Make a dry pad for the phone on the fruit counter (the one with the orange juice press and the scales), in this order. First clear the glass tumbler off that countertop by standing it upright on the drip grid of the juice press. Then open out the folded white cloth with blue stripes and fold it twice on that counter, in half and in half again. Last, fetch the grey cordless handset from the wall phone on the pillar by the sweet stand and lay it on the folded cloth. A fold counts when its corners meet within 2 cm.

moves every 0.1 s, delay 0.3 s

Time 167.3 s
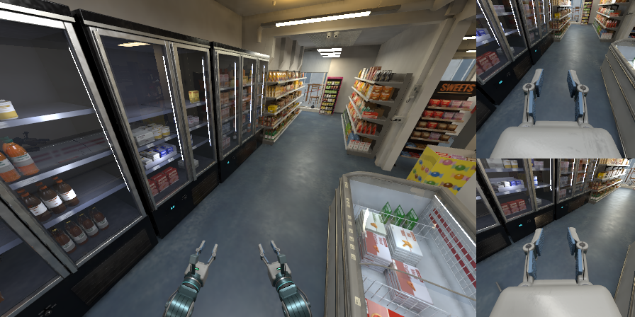C529 R534663348476510597597494525043e572711239 L474663348524510597597505476044e437711237 E500528

B570498478
B571498477
B572499477
B573499477
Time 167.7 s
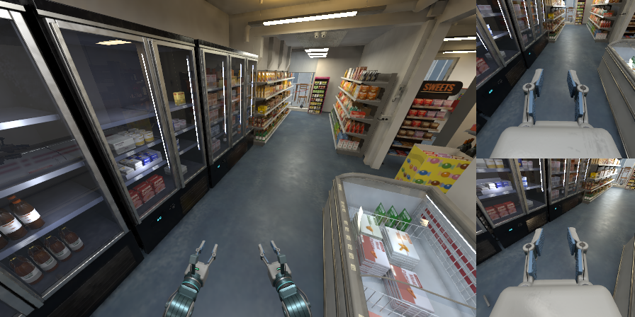C529 R534663348476510597597494525043e573711238 L474663348524510597597505476044e437711237 E500528

B574498477
B575498477
B575498477
B574498476
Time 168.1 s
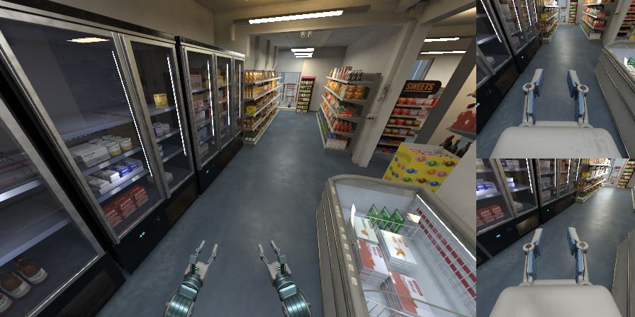C529 R534663348476510597597494525043e572711238 L474663348524510597597505476044e437711236 E500528

B574498476
B575498477
B574499477
B573499477
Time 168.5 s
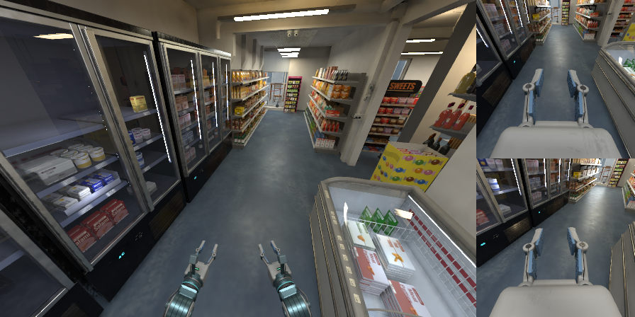C529 R534663347476510596597494525043e573711238 L474663348524510597597505476044e437711236 E500529

B571498478
B570498478
B567499478
B566499479
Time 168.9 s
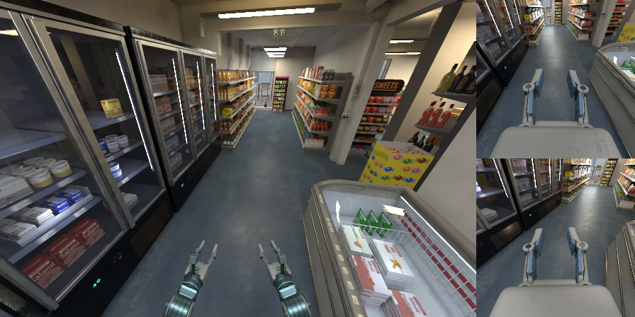C529 R534663347476510596597494525043e572711237 L474663347524510597597505476044e437711236 E500529

B564498480
B561498481
B559499482
B556499482
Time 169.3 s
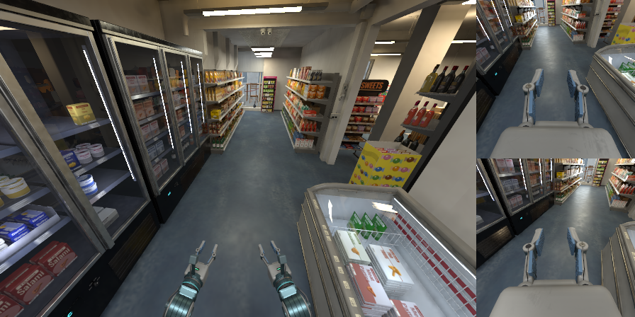C529 R534663347476510596597494525043e572711238 L474663347524510597597505476044e437711237 E500528

B553499483
B550499484
B546500486
B542500487
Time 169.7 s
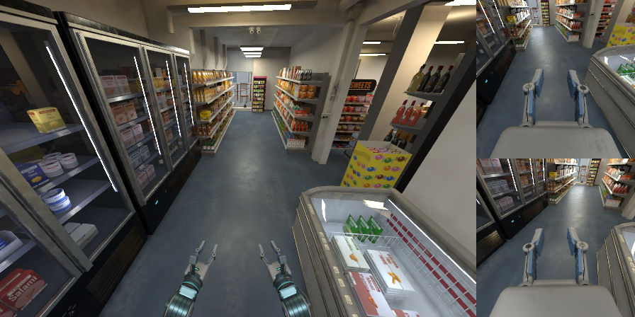C529 R534663347476510596597495525043e572711238 L474663347524510597597505476044e437711237 E500529

B539500488
B535499489
B531499490
B527500491
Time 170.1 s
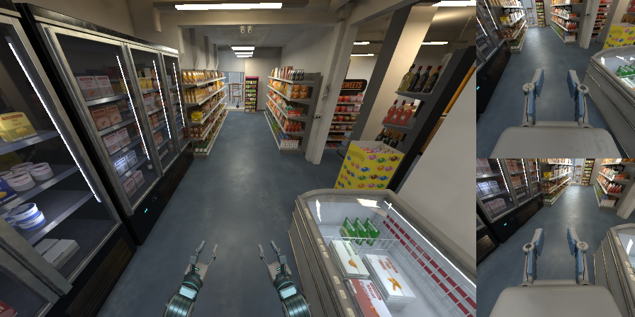C529 R534663347476510596597495525043e572711239 L474663347524510597597505476044e436711238 E500529

B523500493
B518500494
B514500496
B510500497
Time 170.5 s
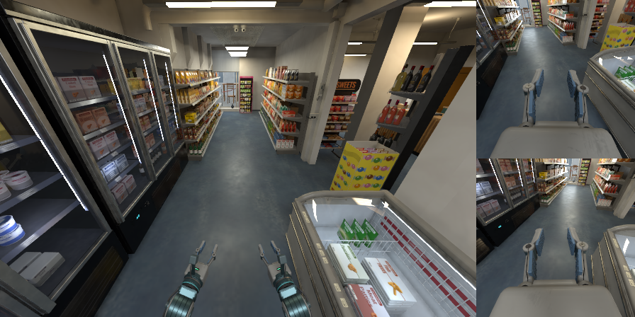C529 R534663347476510596597495525043e572711240 L474663347524510597597505476044e436711239 E500529

B505500498
B502500499
B503500500
B507500500
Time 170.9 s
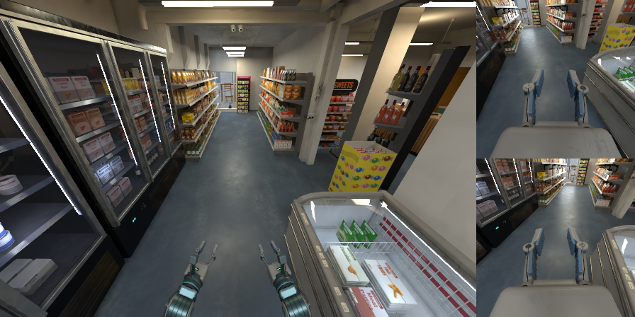C529 R534663347476510596597495525043e572711240 L474663347524510597597505476044e436711240 E500529

B511500500
B515500500
B519500500
B523500500
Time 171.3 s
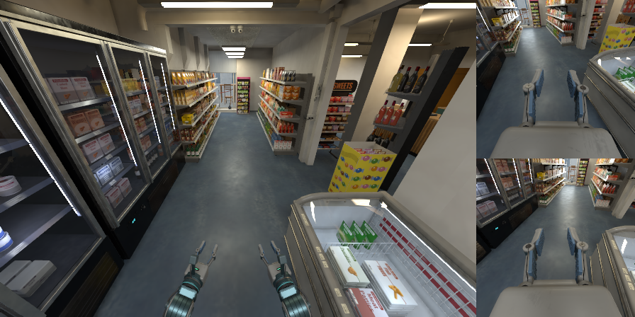C529 R534663348476510597597494525043e572711241 L474663348524510597597505476044e436711241 E500528

B527500500
B531500500
B535500500
B538500500
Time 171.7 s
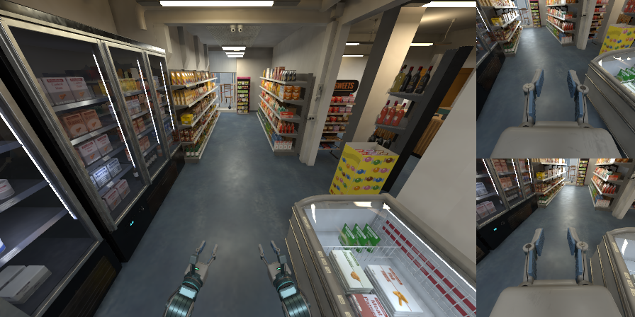C529 R534663348476510597597495525043e572711240 L474663348524510597597505476044e436711240 E500528

B541500499
B545500499
B548500500
B551500500
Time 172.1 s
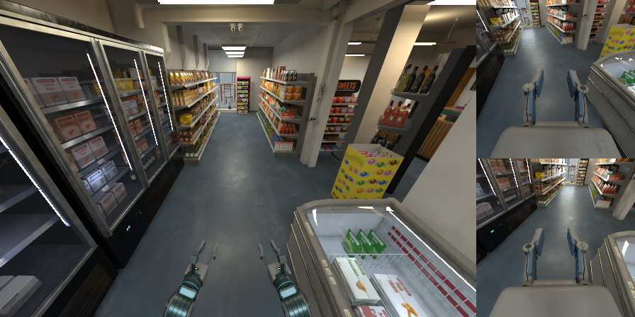C529 R534663348476510597597495525043e572711239 L474663348524510597597505476044e436711239 E500528

B554499499
B557499499
B560500500
B562501500
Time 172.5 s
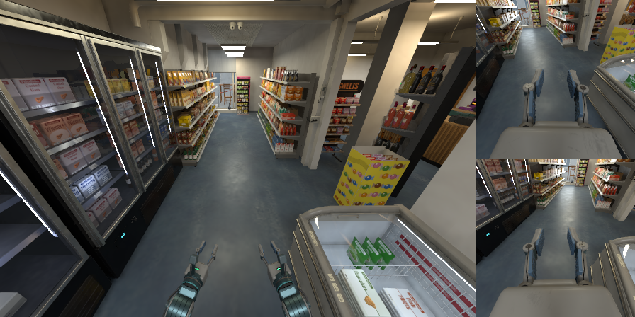C529 R534663348476510597597495525043e572711239 L474663348524510597597505476044e436711238 E500528

B564500499
B566500499
B568500500
B570500500
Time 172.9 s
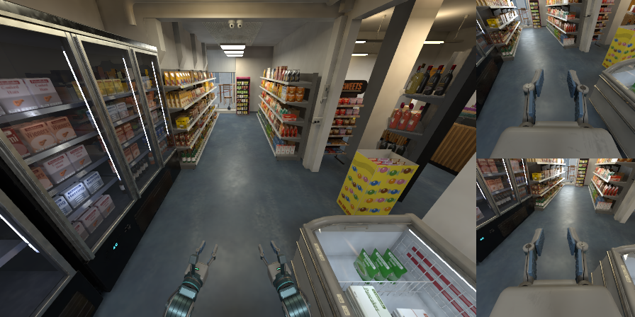C529 R534663348476510597597495525043e572711238 L474663348524510597597505476044e436711237 E500528

B571500499
B573500499
B573500499
B574500500
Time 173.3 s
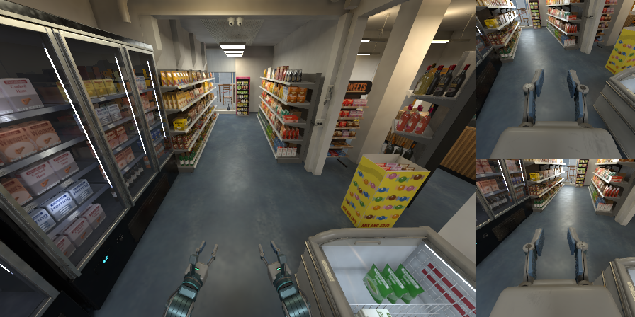C529 R534663348476510597597495525043e572711238 L474663348524510597597505476044e437711237 E500528

B574500500
B576500499
B576500499
B575500499
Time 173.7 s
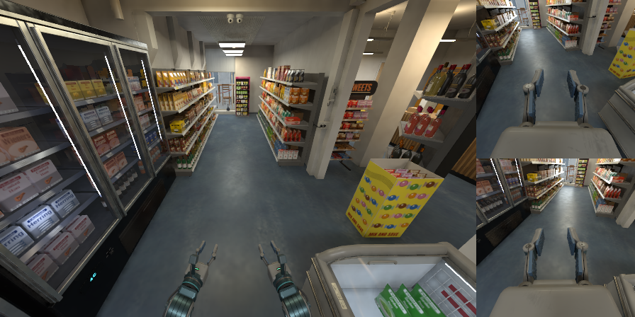C529 R534663348476510597597495525043e572711237 L474663348524510597597505476044e436711237 E500529

B575499500
B574500500
B575500499
B573500499
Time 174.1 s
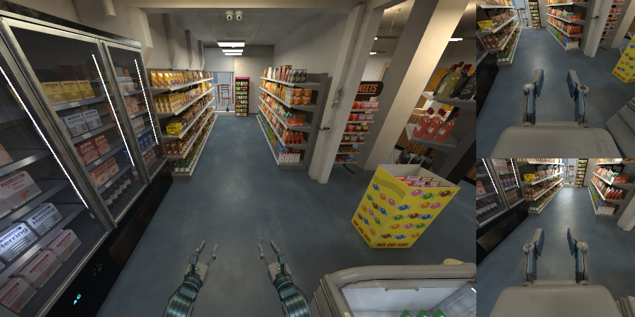C529 R534663347476510596597495525043e572711237 L474663347524510597597505476044e436711236 E500528

B571500499
B570500499
B569500500
B567500500
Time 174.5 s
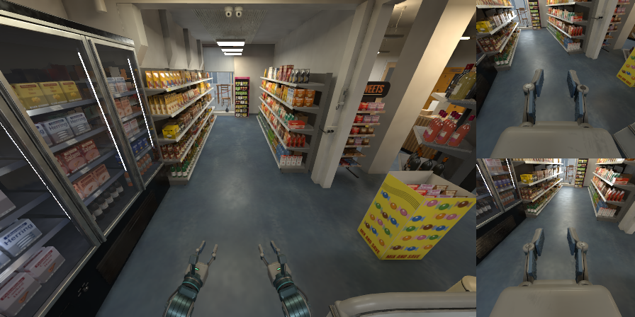C529 R534663347476510596597495525043e572711237 L474663347524510597597505476044e436711236 E500529

B566500499
B563500499
B561500500
B559500500
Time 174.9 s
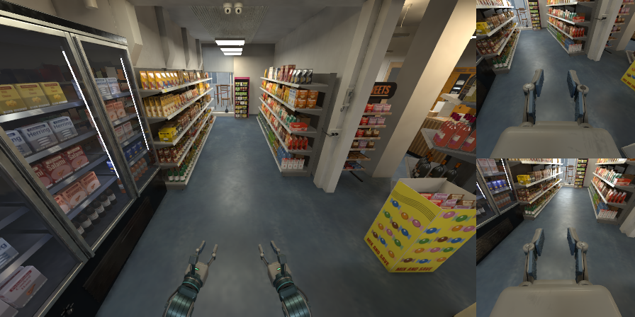C529 R534663347476510597597495525043e572711237 L474663347524510597597505476044e436711237 E500529

B556500500
B553500499
B550500499
B547500500
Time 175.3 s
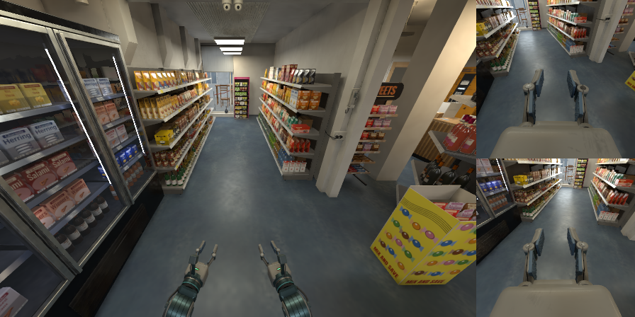C529 R534663347476510597597495525043e572711238 L474663347524510597597505476044e436711237 E500529

B544499500
B540499500
B537500500
B533500499
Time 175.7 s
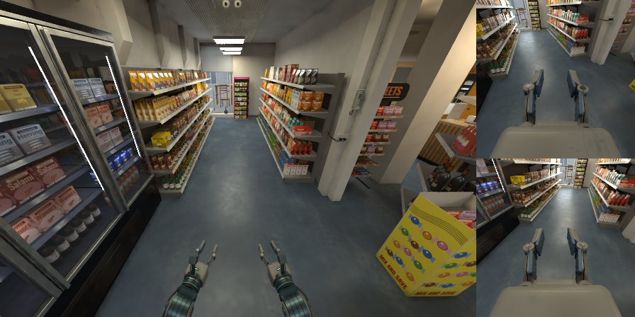C529 R534663347476510596597495525043e572711238 L474663347524510597597505476044e436711238 E500529

B530500499
B526500500
B522500500
B518500500
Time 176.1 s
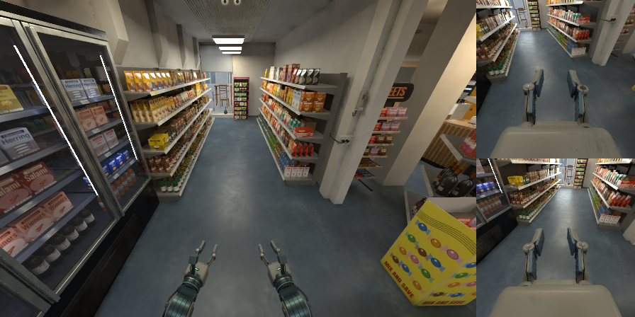C529 R534663347476510596597495525043e572711239 L474663347524510597597505476044e436711239 E500529

B514500500
B510500500
B506500500
hold
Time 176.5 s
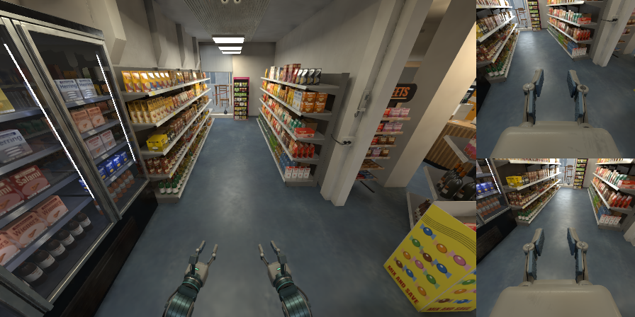C529 R534663347476510596597495525043e572711240 L474663347524510597597505476044e436711240 E500529

B503500499
B506500497
B511499495
B516498494
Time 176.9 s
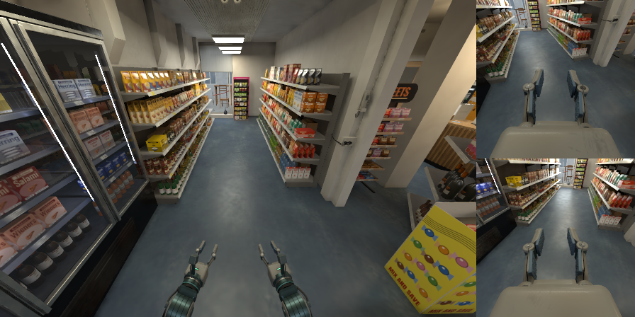C529 R534663347476510597597495525043e572711241 L474663347524510597597505476044e436711240 E500529

B520497492
B524496490
B529496488
B533496486
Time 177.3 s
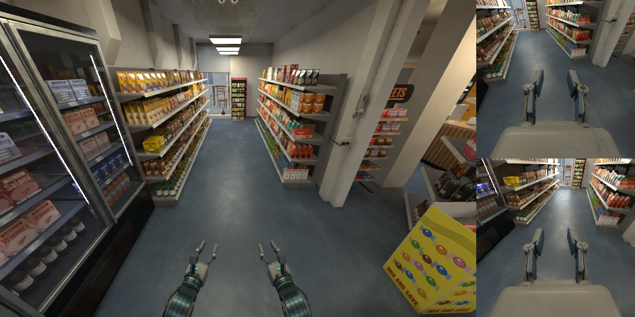C529 R534663348476510597597494525043e572711241 L474663348524510597597505476044e437711240 E500528

B536495485
B540494483
B545494482
B548494480
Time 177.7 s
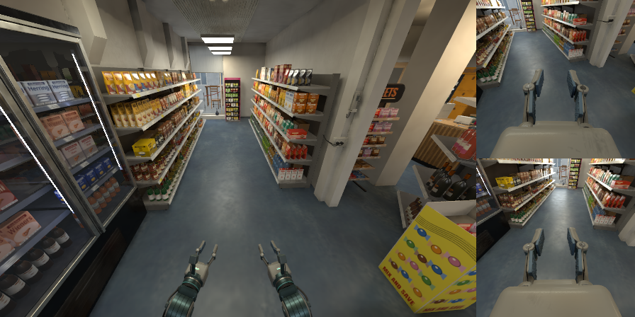C529 R534663348476510597597495525043e572711240 L474663348524510597597505476044e436711239 E500528

B551493479
B555492477
B557491476
B560491475
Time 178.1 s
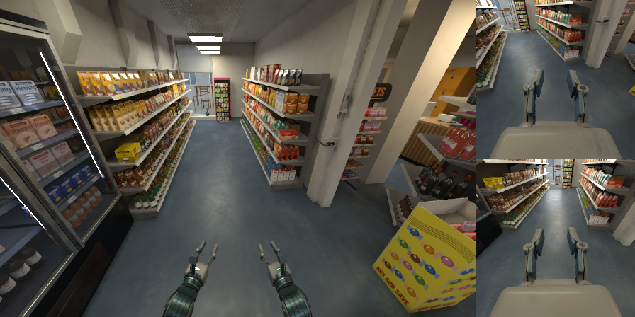C529 R534663348476510596597494525043e572711239 L474663348524510597597505476044e436711238 E500528

B563491474
B565491473
B566490473
B568490472
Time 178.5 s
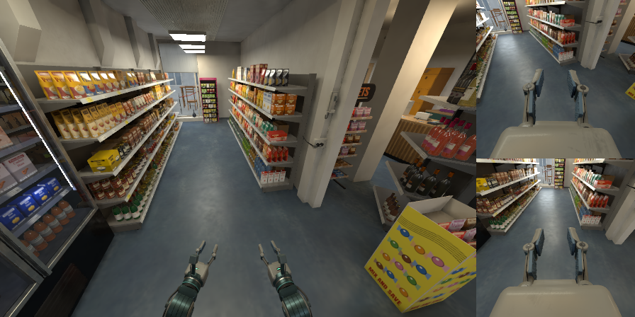C529 R534663348476510597597494525043e572711239 L474663348524510597597505476044e436711237 E500528

B571489471
B572489470
B572489470
B573489469
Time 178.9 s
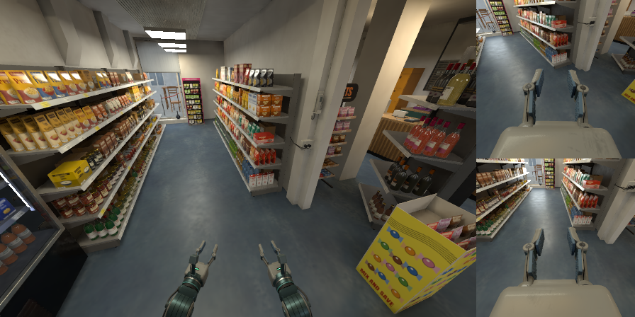C529 R535663348476510597597494525043e572711238 L474663348524510597597505476044e437711237 E500528

B574489469
B575489469
B574489469
B573489470
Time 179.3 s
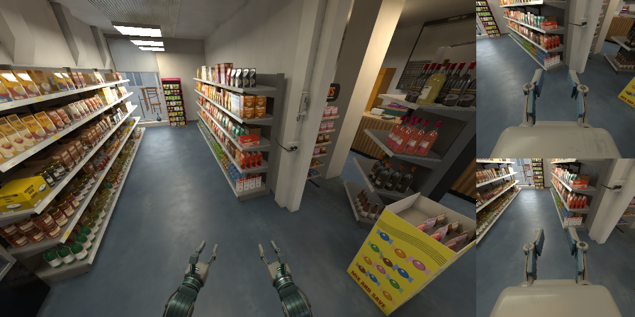C529 R535663348476510597597494525043e572711238 L474663348524510597597505476044e437711236 E500528

B573489470
B573489470
B571489470
B569489471
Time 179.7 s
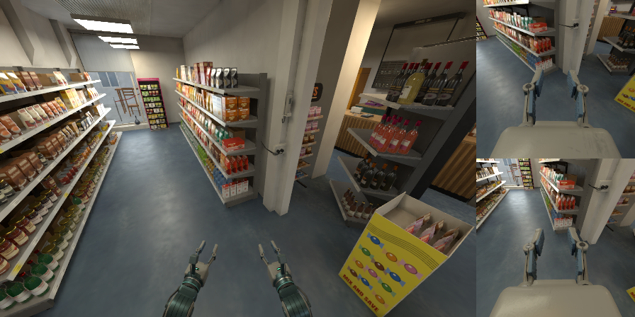C529 R535663347476510596597494525043e572711238 L474663348524510597597505476044e437711236 E500529

B568490472
B566491473
B564491473
B562491474
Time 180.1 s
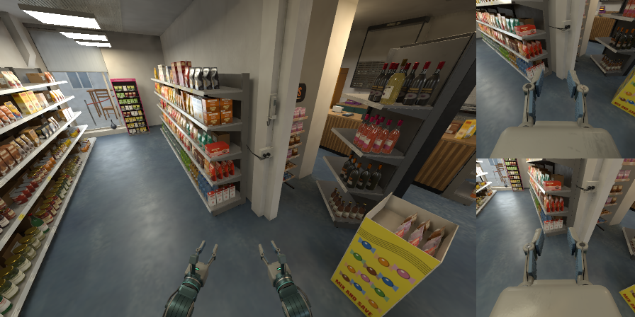C529 R535663347476510596597494525043e572711238 L474663347524510597597505476044e437711236 E500529

B559491476
B556492477
B553492478
B550493479
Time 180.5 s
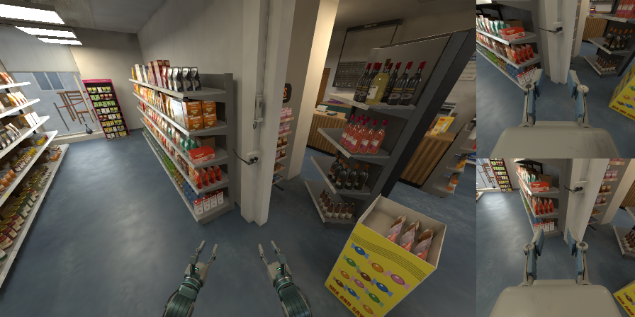C529 R534663347476510596597494525043e572711238 L474663347524510597597505476044e436711236 E500529

B547493480
B543494482
B539495484
B535495485
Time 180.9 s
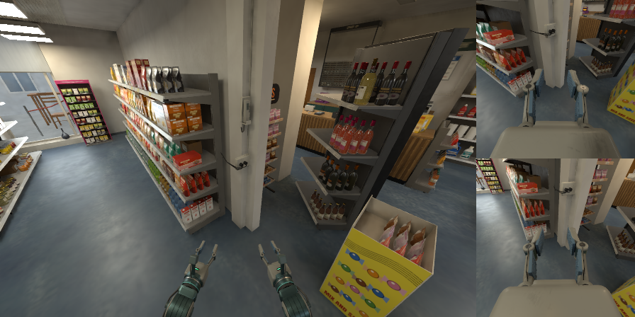C529 R534663347476510596597495525043e572711239 L474663347524510597597505476044e436711237 E500529

B532496487
B527497489
B523497491
B519497492
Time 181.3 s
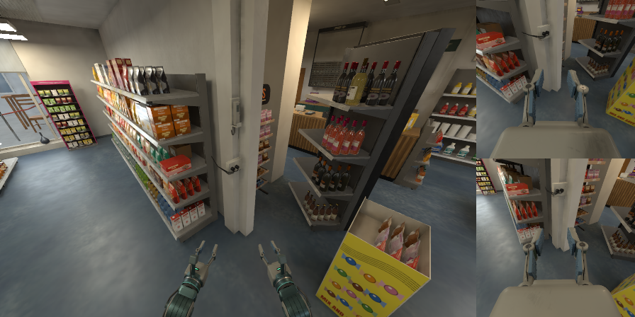C529 R534663347476510596597495525043e572711239 L474663347524510597597505476044e436711238 E500529

B514498494
B509499496
B505499498
hold
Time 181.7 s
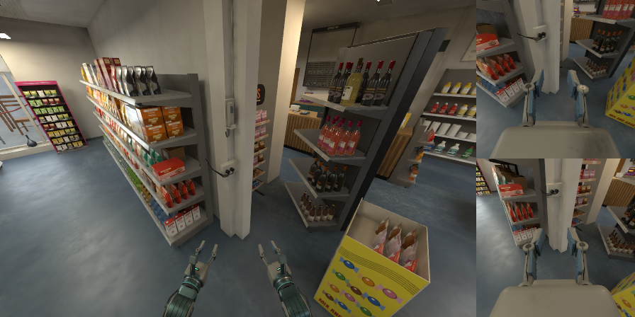C529 R534663347476510596597495525043e572711240 L474663347524510597597505476044e436711239 E500529

hold
hold
hold
hold
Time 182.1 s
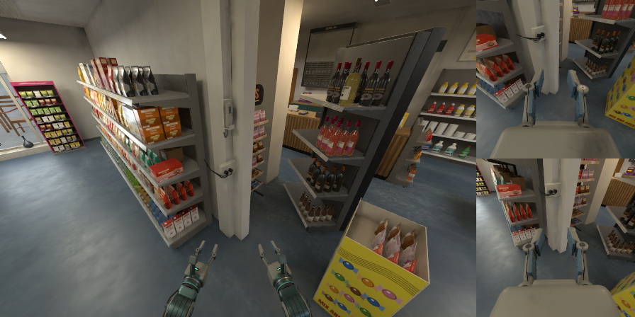C529 R534663347476510596597495525043e572711241 L474663347524510597597505476044e436711241 E500529

B502500500
B507499501
B514498502
B522497503
B531497504
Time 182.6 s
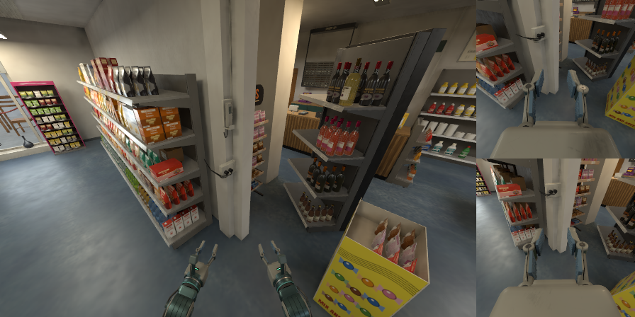C529 R534663348476510597597495525043e572711242 L474663348524510597597505476044e436711241 E500529

B538496506
B545495507
B551494507
B556494508
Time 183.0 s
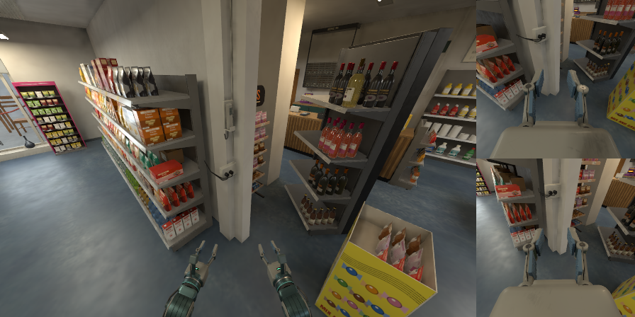C529 R534663348476510597597494525043e572711242 L474663348524510597597505476044e437711242 E500528

B561494509
B565493509
B567493509
B570492510
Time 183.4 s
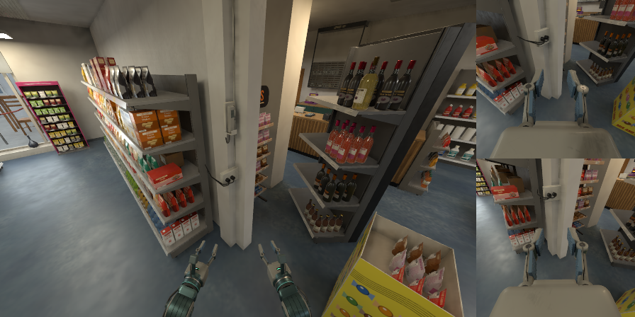C529 R534663348476510597597495525043e572711242 L474663348524510597597505476044e436711241 E500528

B571492510
B570492510
B569493510
B567493510
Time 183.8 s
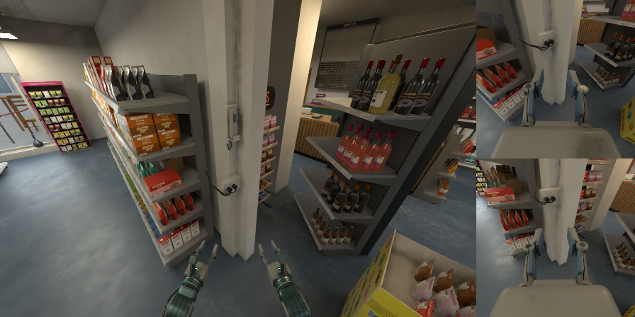C529 R534663348476510597597495525043e572711242 L474663348524510597597505476044e436711241 E500528

B564493509
B560494509
B555494508
B549494507
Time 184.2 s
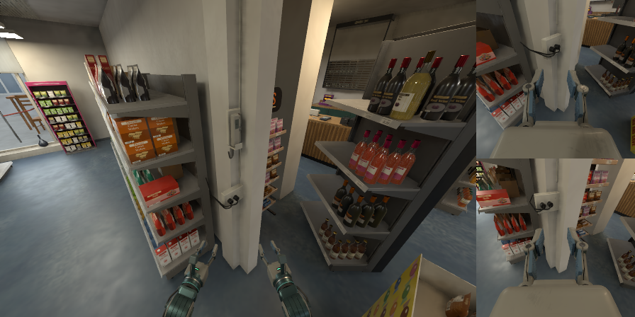C529 R534663347476510597597495525043e572711241 L474663347524510597597505476044e436711240 E500529

B543495506
B536496505
B529497504
B521498503
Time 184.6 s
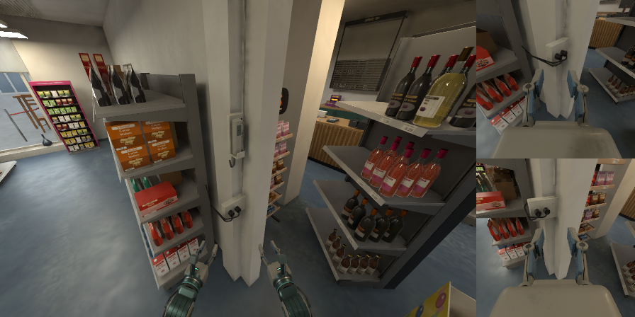C530 R534663347476510596597495525043e572711240 L474663347524511597597505476044e436711240 E500529

B513499502
B505499501
hold
hold
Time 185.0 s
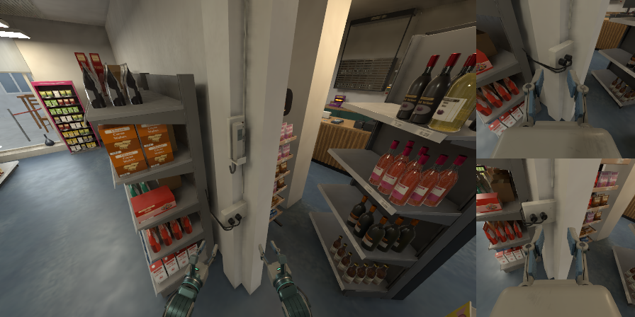C530 R534663347476510596597495525043e572711240 L474663347524511597597505476044e436711240 E500529

hold
hold
hold
hold
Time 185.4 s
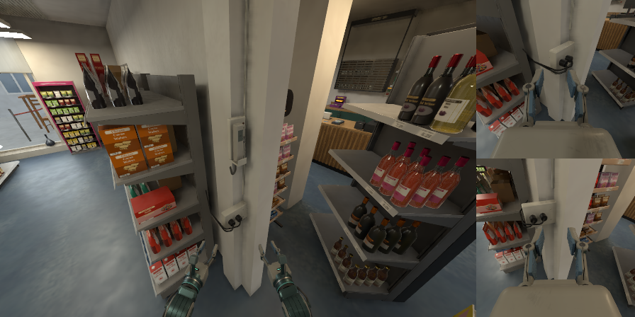C529 R534663347476510597597495525043e572711241 L474663347524510597597505476044e436711241 E500528

hold
R500488502500499500503
R500476505501498501505
R500463509501496501500
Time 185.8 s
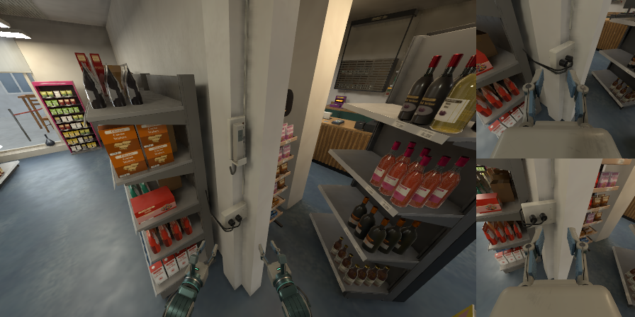C529 R534663347476510597597495525043e572711241 L474663348524510597597505476044e436711241 E500529

R500454511501495501500
R500450512501495502500
R500450512501495502505
R500450512502495501500
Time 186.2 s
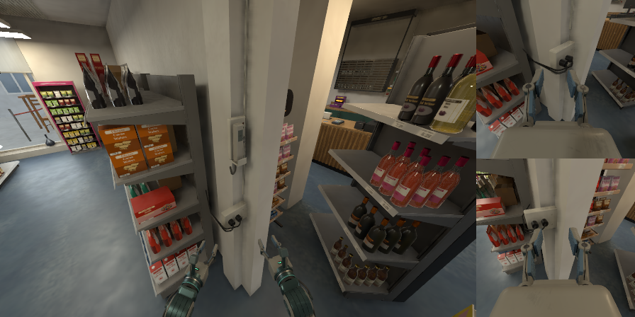C529 R534654350473509596596495528048e573709251 L474663348524510597597505476044e436711241 E500529

R501449512502495501503
R501449511501495502500
R500449511501495502500
R500450511502495501500
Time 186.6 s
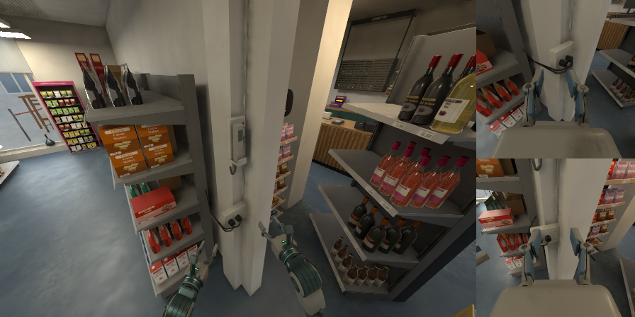C529 R534633356465507594594497535053e575699274 L474663347524510597597505476044e436711241 E500528

R500450511502494501505
R500450511502494502500
R501449512501495502500e495460528
R499449513501495502500
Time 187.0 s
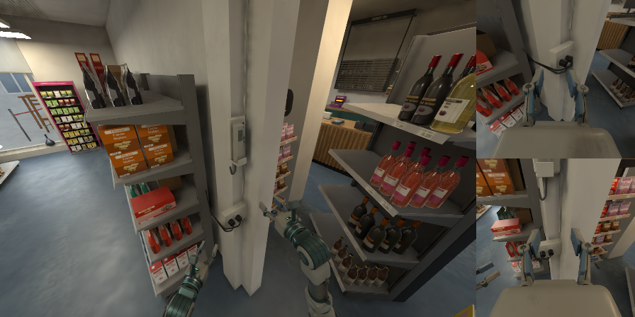C529 R534611361458504591591498542056e575683292 L474663347524510597597505476044e436711240 E500528

R496452514502495502503
R491456519502495501500
R485461524501494501500
R479468529501494501500
